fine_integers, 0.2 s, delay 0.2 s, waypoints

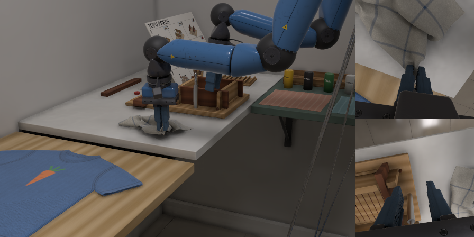R 467 -13 110, 11 7 -99, -3 100 7, 40. L 520 229 46, 0 -10 -100, -97 -24 2, 8. Base. Camera -119 1388 506, 43 -85 -32, -89 -45 -1
46743,-1289,10958,-461,30307,1058,4030,52032,22932,4550,24168,-18854,963,763,0,0,0

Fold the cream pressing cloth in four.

50219,6440,9132,-10013,27991,1251,4030,51645,25128,4802,23271,-19608,1367,672,24,-55,5
